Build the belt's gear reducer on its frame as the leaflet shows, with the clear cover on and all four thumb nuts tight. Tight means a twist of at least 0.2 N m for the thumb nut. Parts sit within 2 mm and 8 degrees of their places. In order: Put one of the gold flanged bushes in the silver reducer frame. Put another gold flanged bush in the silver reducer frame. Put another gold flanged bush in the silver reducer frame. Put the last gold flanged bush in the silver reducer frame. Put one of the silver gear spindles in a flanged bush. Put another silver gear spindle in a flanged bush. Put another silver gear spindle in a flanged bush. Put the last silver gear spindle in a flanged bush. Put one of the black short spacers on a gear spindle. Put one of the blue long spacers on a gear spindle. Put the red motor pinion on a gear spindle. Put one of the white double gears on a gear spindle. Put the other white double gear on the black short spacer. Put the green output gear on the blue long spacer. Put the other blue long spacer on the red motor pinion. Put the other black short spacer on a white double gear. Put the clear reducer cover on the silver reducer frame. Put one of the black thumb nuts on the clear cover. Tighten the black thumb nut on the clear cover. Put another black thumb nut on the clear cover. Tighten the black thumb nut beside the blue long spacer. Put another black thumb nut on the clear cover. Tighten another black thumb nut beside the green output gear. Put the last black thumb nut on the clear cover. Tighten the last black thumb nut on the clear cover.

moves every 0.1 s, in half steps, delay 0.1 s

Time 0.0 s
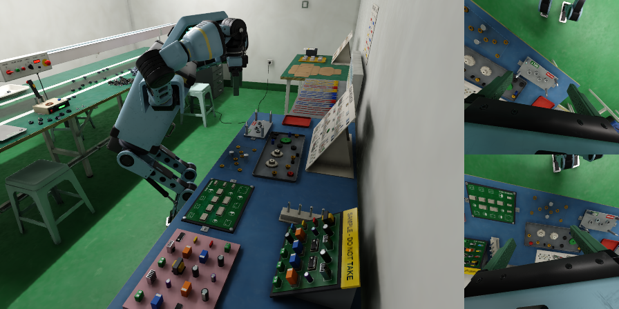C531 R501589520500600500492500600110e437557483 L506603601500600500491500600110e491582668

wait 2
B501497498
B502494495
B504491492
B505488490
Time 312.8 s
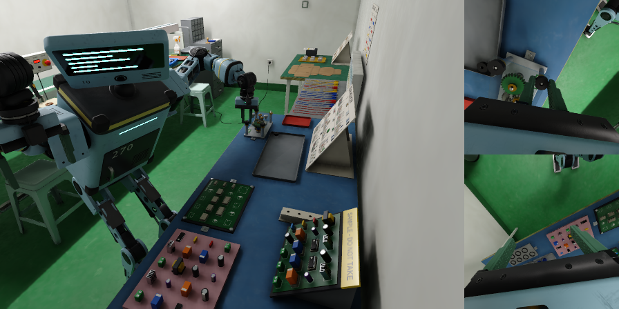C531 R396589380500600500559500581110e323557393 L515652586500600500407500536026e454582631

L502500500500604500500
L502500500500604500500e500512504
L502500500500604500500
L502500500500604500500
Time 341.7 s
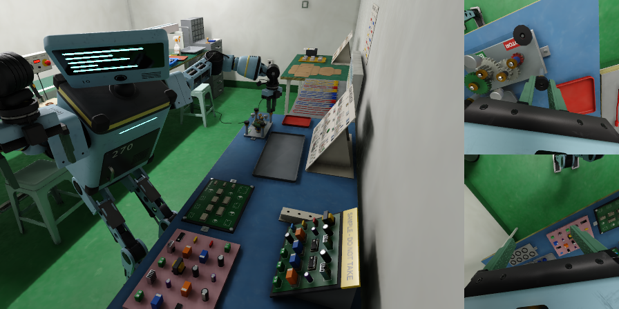C531 R396589380500600500559500581110e323557393 L550652623500600500582500558025e473585623

L500500500500538500500
L500500500500562500500
L500500500500588500500
L500500500500600500500
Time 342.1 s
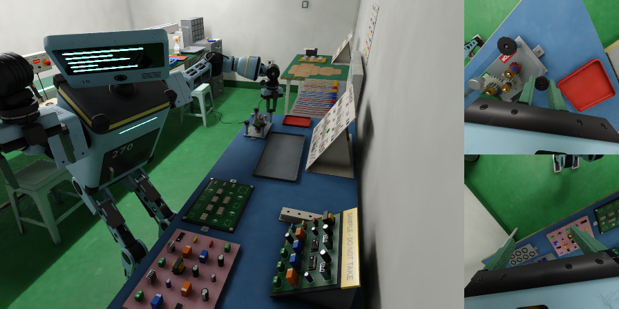C531 R396589380500600500559500581110e323557393 L550652623500600500599500514025e473586623

L500500500500604500500
L500500500498604500500e498514504
L500500500498602500500
L500500500500602500500
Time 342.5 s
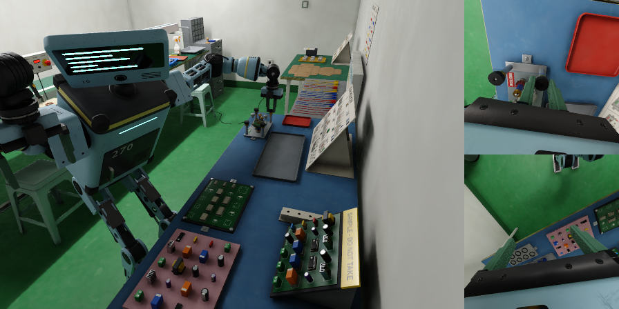C531 R396589380500600500559500581110e323557393 L550652623500600500580500441025e473588624

L500500500500604498500
L500500500500604498500
L502500500500602500500
L502500500500602500500
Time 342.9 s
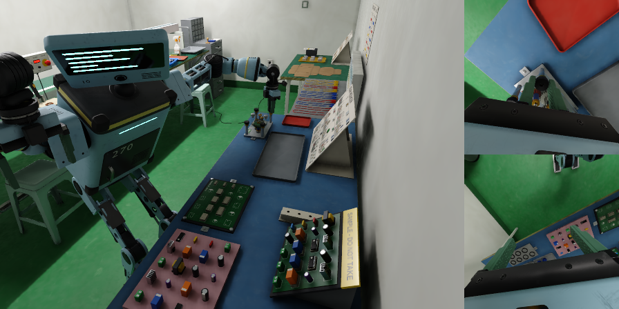C531 R396589380500600500559500581110e323557393 L550652623500600500515500401025e473589624

L502500500498604498500e496512504
L500500500498604498500
L500500500500602500500
L502500500500602500500
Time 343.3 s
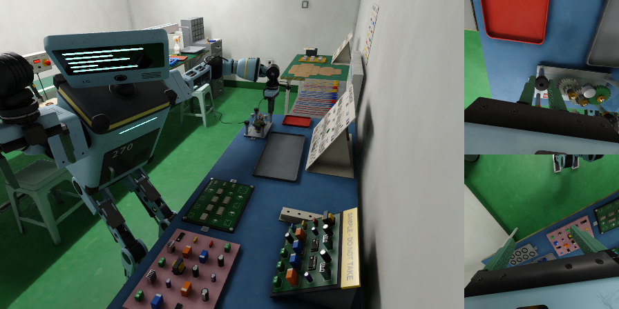C531 R396589380500600500559500581110e323557393 L550652623500600501441501419025e473591625

L502500500498602500500
L502500500498602500500
L500500500498604500500
L500500500498604500500
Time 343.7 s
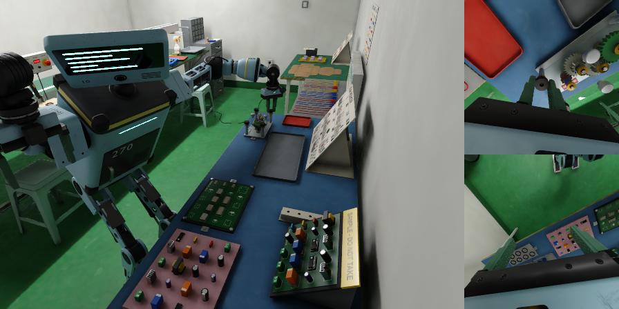C531 R396589380500600500559500581110e323557393 L550652623500600500401500484025e473591625

L500500500498602500500e500510502
L502500500500602500500
L502500500500604500500
L500500500500604500500
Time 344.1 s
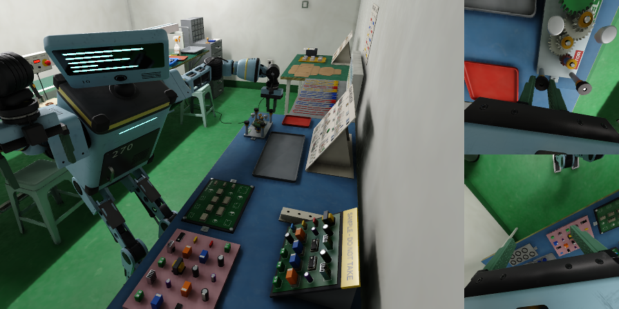C531 R396589380500600500559500581110e323557393 L550652623500600500418500558025e473592625

L500500500500598500500
L500500500500572500500
L500500500500544500500
L500500500500520500500
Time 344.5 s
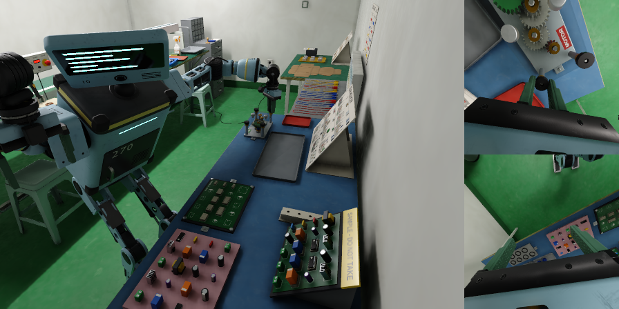C531 R396589380500600500559500581110e323557393 L550652623500600500461500592025e473592625

L500500500500506500500
hold
hold
L500500500500486500515
L500500500500468500511
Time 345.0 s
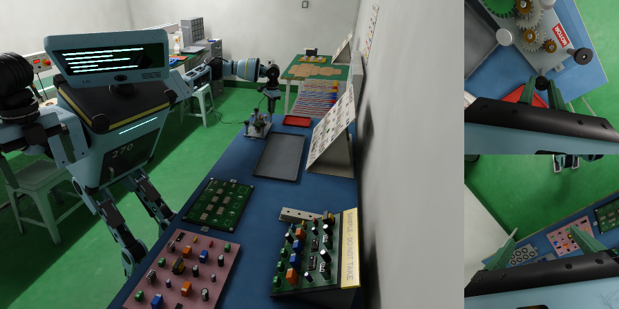C531 R396589380500600500559500581110e323557393 L550652623500600500462500593025e473592625

L500500500500440500500e502502500
L500500500500412500500
L500500500500400500500
L500498500500398500500
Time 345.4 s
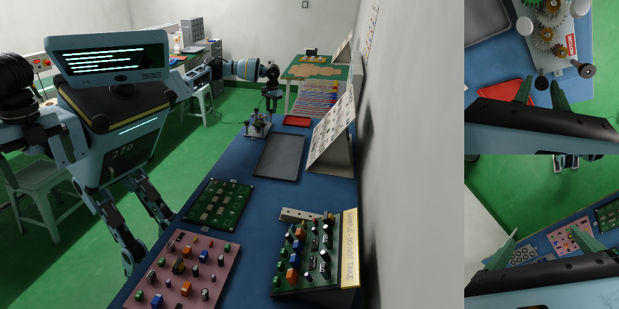C531 R396589380500600500559500581110e323557393 L550652623500600500421500561036e473592625

L500500500500398500500e502500500
L500500500500396500500
L500500500500396500500
L500500500500398500500
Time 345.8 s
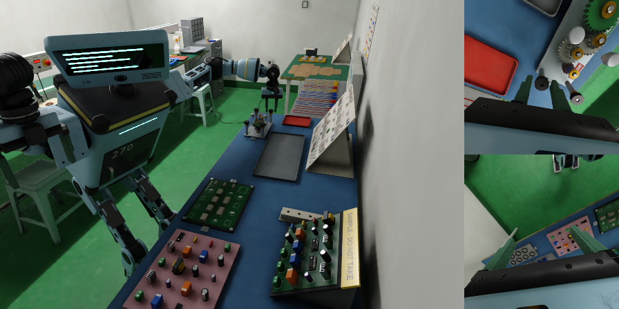C531 R396589380500600500559500581110e323557393 L550652623500600500401500488036e473591625

L500500500500398500500e502500500
L500500500500398500500
L500500500500398500500
L500500500500396500500
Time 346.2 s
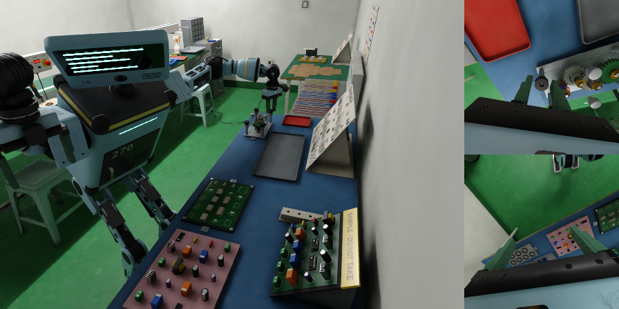C531 R396589380500600500559500581110e323557393 L550652623500600500437500422036e473590624

L500500500500396500500e502498500
L500500500500398502500
L500500500500398502500
L500500500500398500500
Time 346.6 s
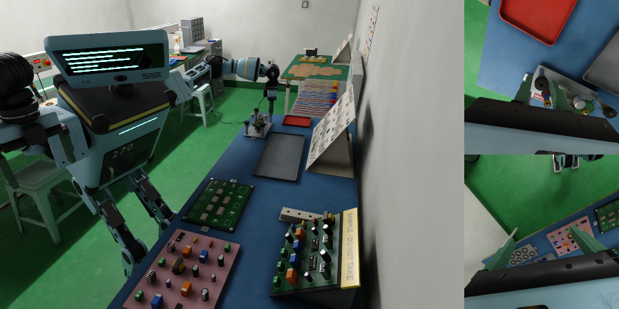C531 R396589380500600500559500581110e323557393 L550652623500600500510500401036e473590624

L500500500502398500500
L500500500500398500500e500498500
L500500500500396500500
L500500500500396500500
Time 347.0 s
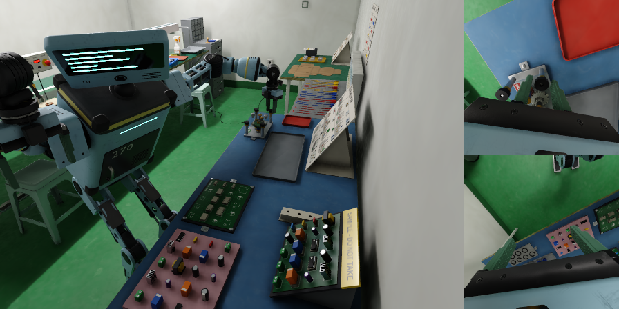C531 R396589380500600500559500581110e323557393 L550652623500600500577499437036e473588624

L500500500500398502500
L500498500500398502500e502498498
L500500500500398500500
L500500500500398500500
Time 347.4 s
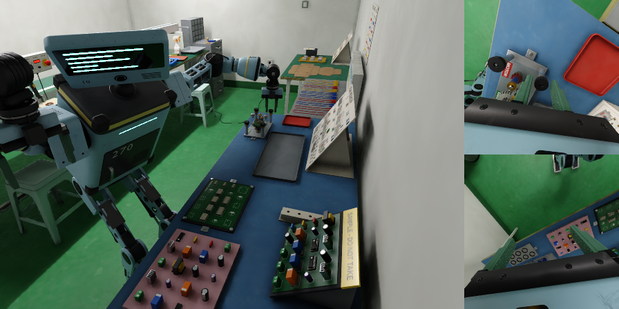C531 R396589380500600500559500581110e323557393 L550652623500600500600500509036e473587623

L498500500500398502500
L500500500500398500500
L500500500500396500500e500494498
L500500500500402500500
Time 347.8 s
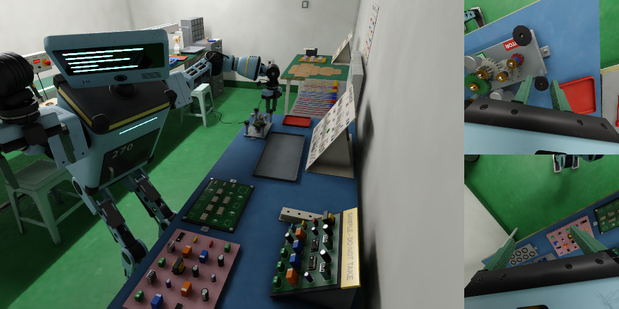C531 R396589380500600500559500581110e323557393 L550652623500600500564500576036e473584622

L500500500500428500500
L500500500500458502483
L500502500500492502500
L500500500500524500500
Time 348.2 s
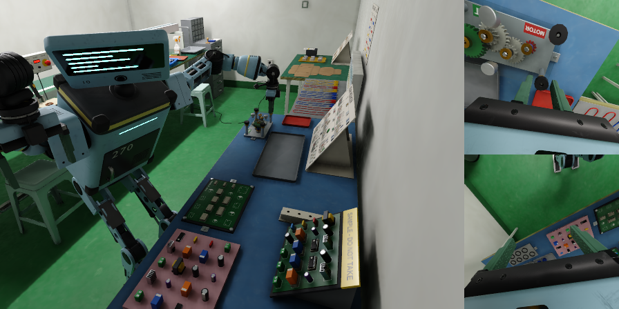C531 R396589380500600500559500581110e323557393 L550652623500600500524500597028e474584622

L500500500500562498500
L500500500500590498500
L500500500500600500500
L500500500500602500490e499516506
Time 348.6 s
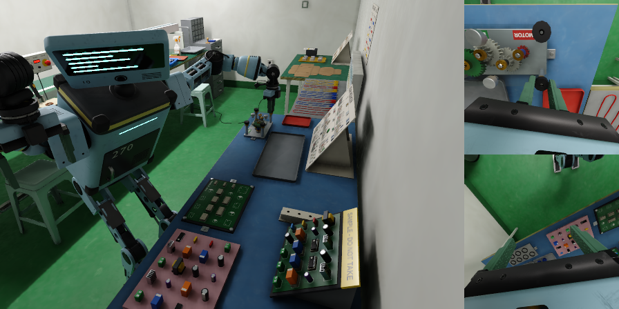C531 R396589380500600500559500581110e323557393 L550652623500600500568500573026e474585623

L500500500500604500500
L500500500500604500500
L500500500500602500500
L500500500500602500500
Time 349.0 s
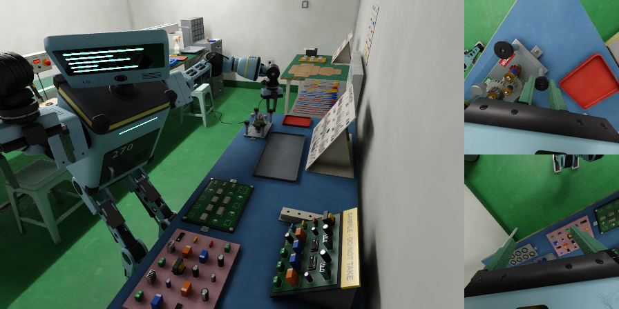C531 R396589380500600500559500581110e323557393 L550652623500600500599500513026e473587623

L500500500498602500500
L500500500498604500500e498512504
L500500500500604498500
L500500500500602498500
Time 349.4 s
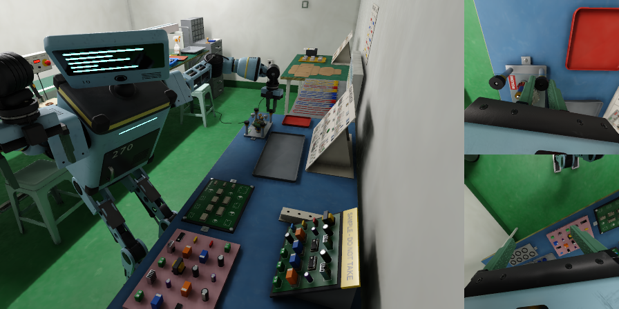C531 R396589380500600500559500581110e323557393 L550652623500600500574500432026e473589624

L500500500498602500500
L500500500498604500500
L500500500498604498500
L500500500498602498500e498510504
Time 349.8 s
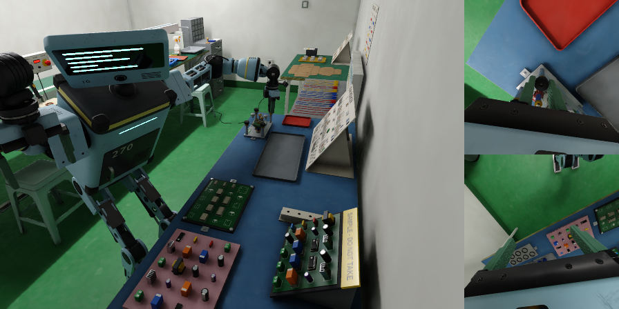C531 R396589380500600500559500581110e323557393 L550652623500600500505500400026e473589624

L500500500498602500500
L500500500498602500500
L500500500498602500500
L500500500498604500500
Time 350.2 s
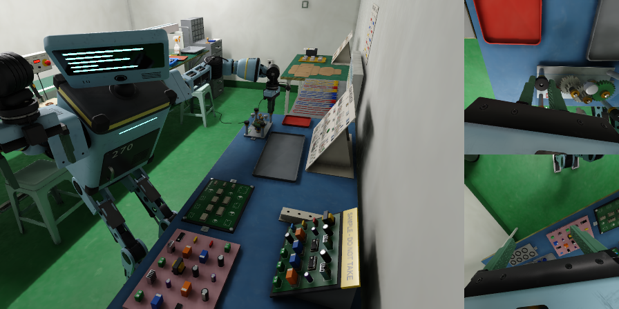C531 R396589380500600500559500581110e323557393 L550652623500600501433501425026e473591625

L500500500498604500500
L500500500498602500500
L500500500498602500500
L500500500500602500500e502510502
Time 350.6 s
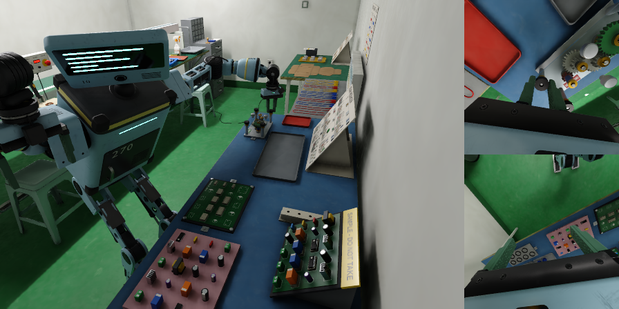C531 R396589380500600500559500581110e323557393 L550652623500600500400500494026e473591625

L500500500500602500500
L500500500500604500500
L500500500500604500500
L502500500500598500500
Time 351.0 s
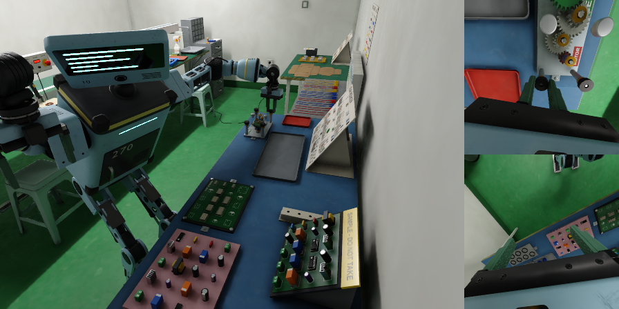C531 R396589380500600500559500581110e323557393 L550652623500600500425500566026e473592625

L502500500500572500500
L502498500500544500500
L500498500500522500500
hold
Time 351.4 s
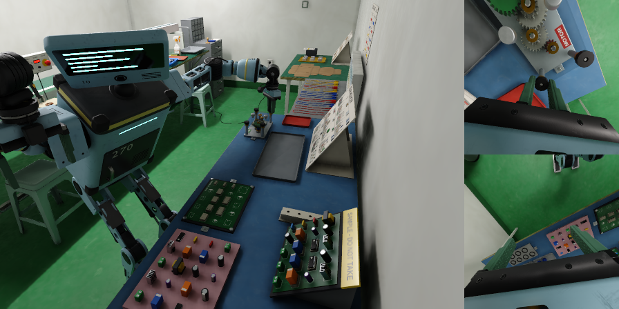C531 R396589380500600500559500581110e323557393 L550652623500600500463500593026e473592625

hold
L502498500500486500515
L502498500500468500510
L500500500500438500500
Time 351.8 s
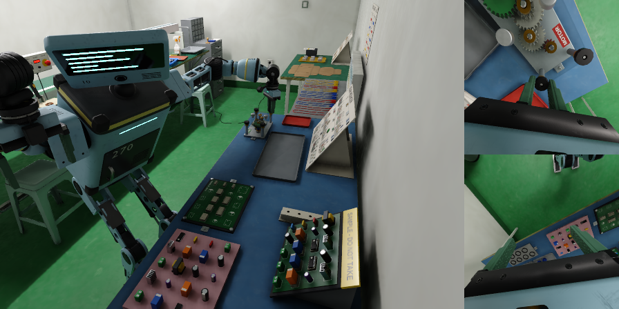C531 R396589380500600500559500581110e323557393 L550652623500600500458500591038e473592625

L500502500500410500500e498506502
L500500500500400500500
L500500500500398500500
L498500500500396500500
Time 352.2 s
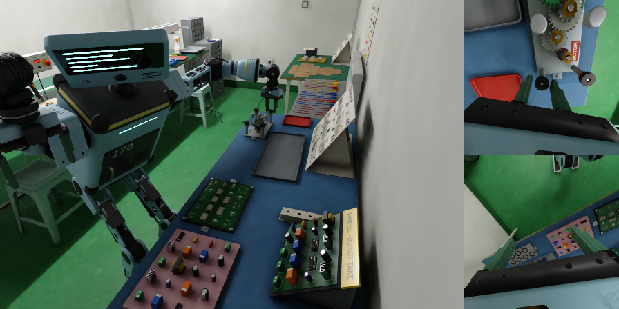C531 R396589380500600500559500581110e323557393 L550652623500600500411500546036e473592625

L500500500500396500500
L500500500500398500500
L500502500500398500500
L500500500500396500500
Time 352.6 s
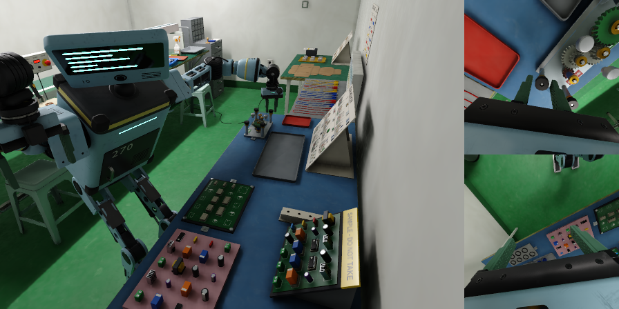C531 R396589380500600500559500581110e323557393 L550652623500600500405500470036e473591625

L500500500500396500500
L500500500500398500500e500502500
L500500500500398500500
L500500500500398500500
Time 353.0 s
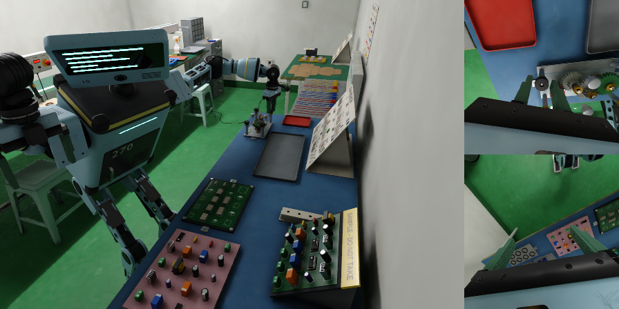C531 R396589380500600500559500581110e323557393 L550652623500600500445500416036e473591625

L500498500500398500500
L500498500500396500500
L500500500500396500500
L500502500500398500500e500500500
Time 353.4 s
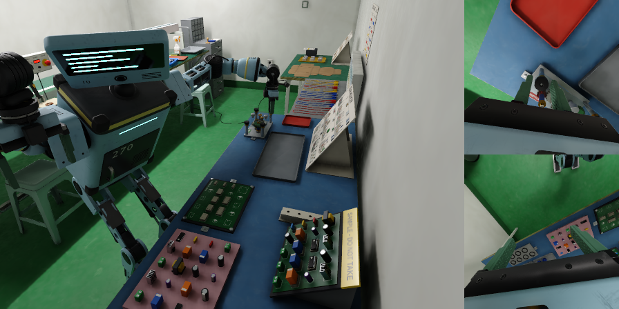C531 R396589380500600500559500581110e323557393 L550652623500600500530500405036e473589624

L500500500500398500500
L500500500500396500500
L500500500500396502500
L500500500500398502500
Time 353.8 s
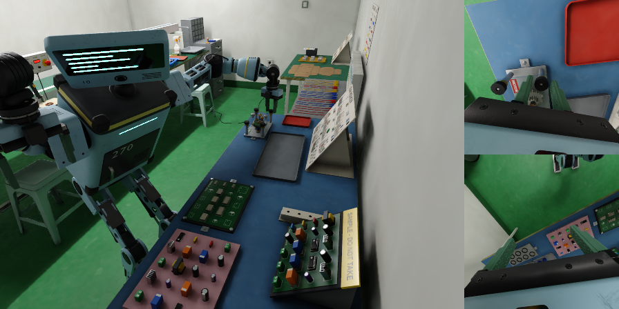C531 R396589380500600500559500581110e323557393 L550652623500600500588500453036e473588624

L500500500500398500500e500496500
L500500500500398500500
L500500500500398500500
L500500500500396500500
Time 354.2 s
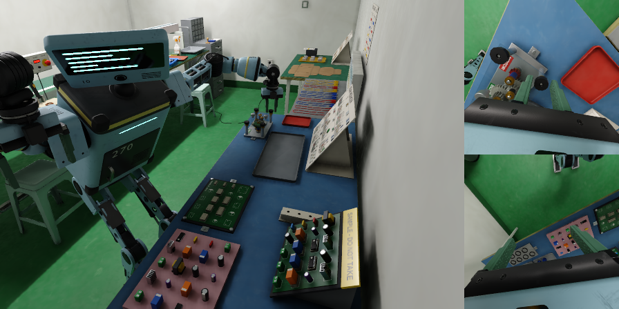C531 R396589380500600500559500581110e323557393 L550652623500600500596500529036e473586623

L500500500500396500500
L498500500500398502500e502498498
L500500500500402500500
L500500500500428500500
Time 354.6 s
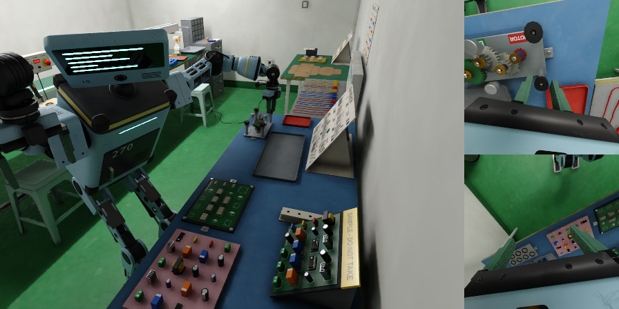C531 R396589380500600500559500581110e323557393 L550652623500600500548500588036e474585623

L500500500500458500483
L500500500500492500500
L500500500500524500500
L500500500500562500500
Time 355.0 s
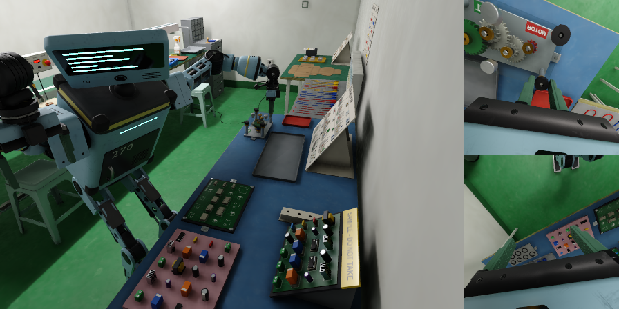C531 R396589380500600500559500581110e323557393 L550652623500600500527500596026e474584622

L500500500500590500500
L500500500500600500500
L500500500500598500490
L500500500500574500500
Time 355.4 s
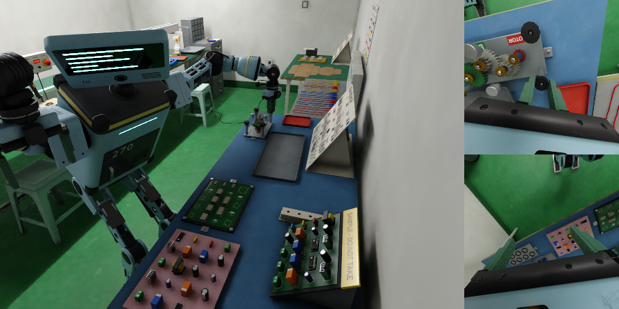C531 R396589380500600500559500581110e323557393 L550652623500600500580500559026e474586623

L500500502500548500500
L500500502500536500500
L500500500500534500500
L500500500500534500500
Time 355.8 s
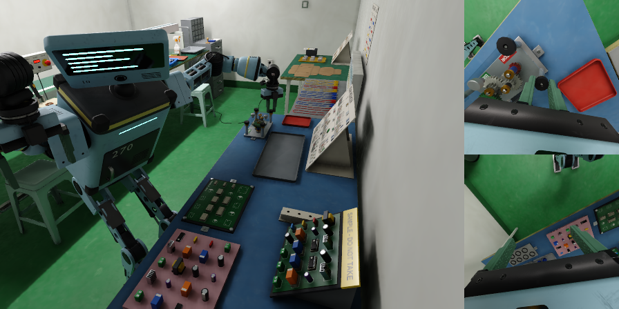C531 R396589380500600500559500581110e323557393 L550652623500600500597500525026e473586623

L500500500500538500500
L500500500500562500500
L500500502500588500500e498512504
L500500502500600500500
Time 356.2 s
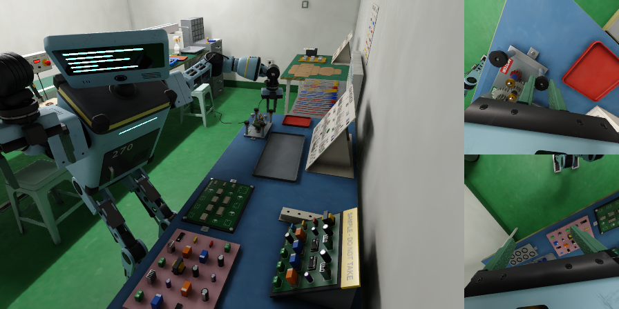C531 R396589380500600500559500581110e323557393 L550652623500600500599500485026e473587623

L500500500498602500500
L500500500498604500500
L500500500498604498500
L502500500500602498500
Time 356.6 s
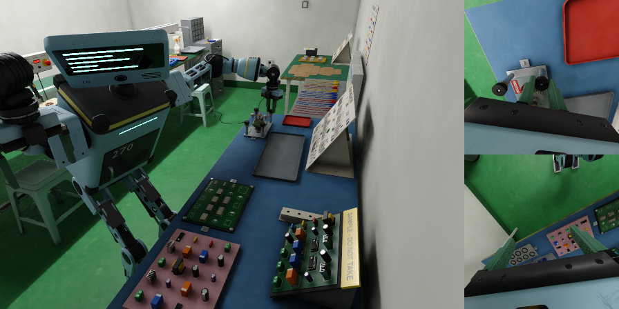C531 R396589380500600500559500581110e323557393 L550652623500600500560500420026e473589624

L502500500498602498500
L502500500498604498500e498512504
L502500500498604498500
L502500500498602500500
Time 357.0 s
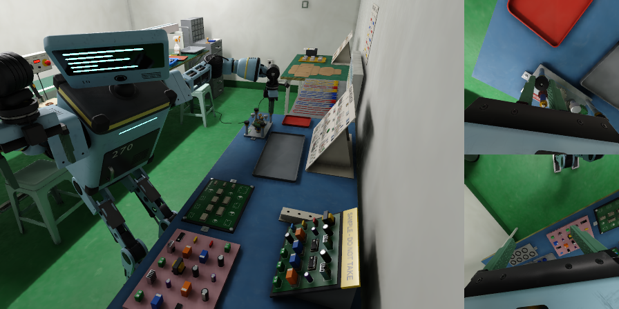C531 R396589380500600500559500581110e323557393 L550652623500600501486501401026e473590624

L502500500498602500500
L502500500498602500500
L502500500498604500500
L502500500498604500500
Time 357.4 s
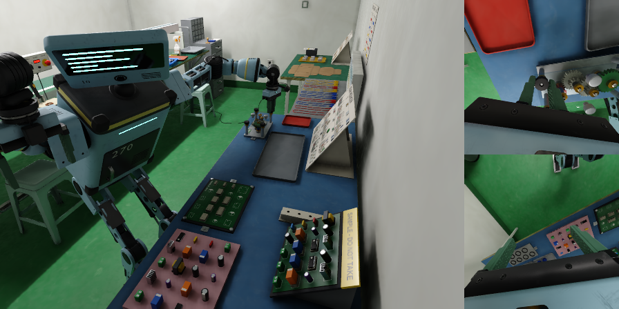C531 R396589380500600500559500581110e323557393 L550652623500600501421501439026e473591625

L502500500498602500500e498510502
L500500500498602500500
L500500500498602500500
L500500500498602500500
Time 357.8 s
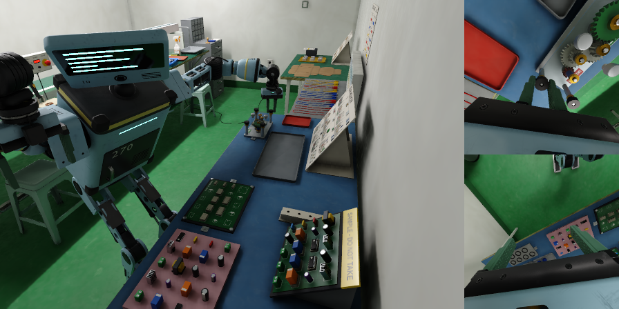C531 R396589380500600500559500581110e323557393 L550652623500600501401500513026e473592625

L502500500498604500500
L502500500500604500500
L500500500500598500500
L500500500500572500500
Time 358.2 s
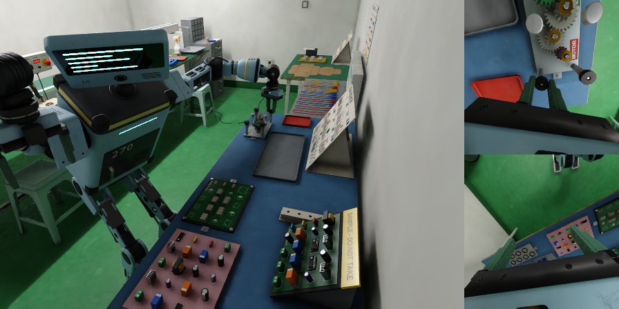C531 R396589380500600500559500581110e323557393 L550653623500600500438500579026e473592625

L500500500500544500500
L500500500500522500500
hold
hold
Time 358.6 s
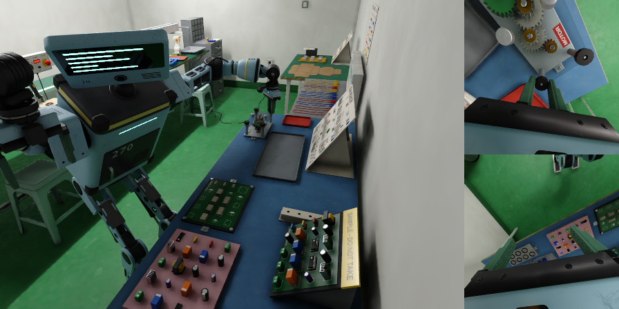C531 R396589380500600500559500581110e323557393 L550653623500600500464500593026e473592625

L500500500500486500514e498508502
L500500500500468500510
L500500500500436500500
L500498500500408500500
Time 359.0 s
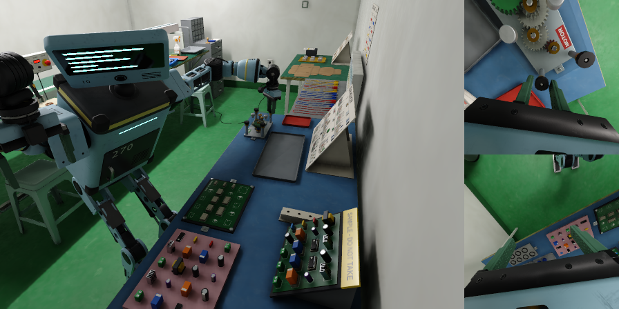C531 R396589380500600500559500581110e323557393 L550653623500600500448500585036e473593625

L500498500500396500500
L500500500500394500500
L500502500500394500500
L500500500500394500500
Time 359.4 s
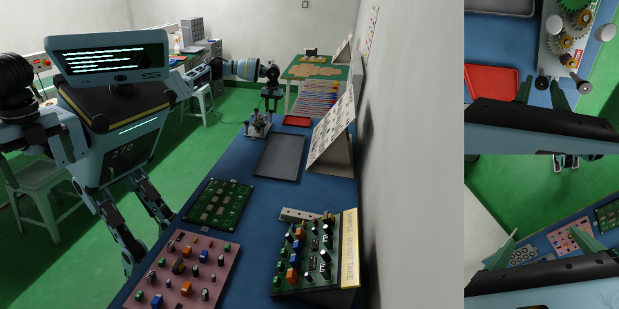C531 R396589380500600500559500581110e323557393 L550652623500600500406500534036e473592625

L500500500500394500500e502500500
L500500500500394500500
L500500500500396500500
L500500500500400500500
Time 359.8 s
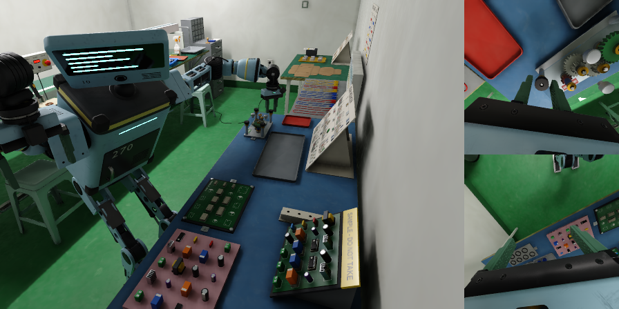C531 R396589380500600500559500581110e323557393 L550652623500600500415500447036e473591625

L500500500500424500500
L500500500500458500464
L500500500500494500500
L500500500500522500500
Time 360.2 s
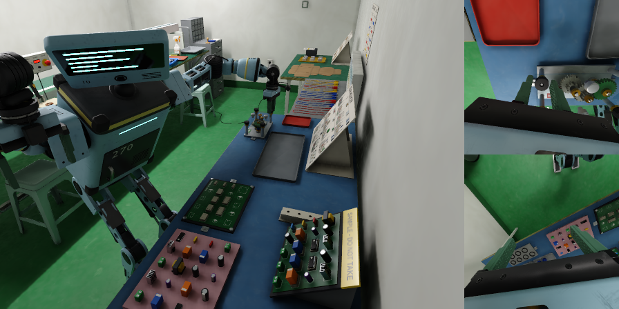C531 R396589380500600500559500581110e323557393 L550652623500600500448500415026e473590624

L500500500500542500500e500508502
L500500500500554500500
L500500500500558500500
L500500500500560500500
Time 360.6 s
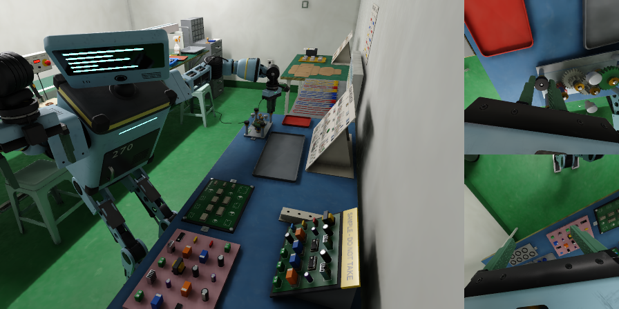C531 R396589380500600500559500581110e323557393 L550653623500600500423500436026e473591625

L500500500500568500500
L500500500500574500500
L500500500500572500500
L500500500500566498500
